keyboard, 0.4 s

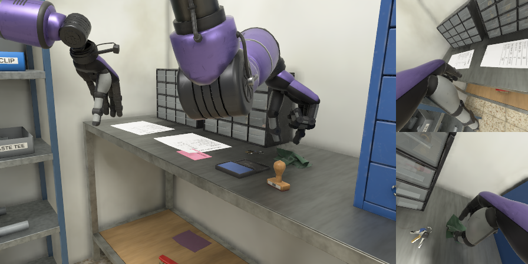R 319 247 1031, -3 100 -3, 97 4 24, 26, tips 26 45 217, 31 118 219, 7 77 130, -17 70 116, -37 69 104. L -348 198 1161, 0 100 0, -11 0 -99, 168, tips 26 19 216, 37 -182 218, 7 -183 219, -22 -184 213, -49 -181 180. Camera 1207, 0 22 98, 100 -1 0

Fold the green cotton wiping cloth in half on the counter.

R> a1 f12 w7 q1 index 1 0 0 middle -3 0 0
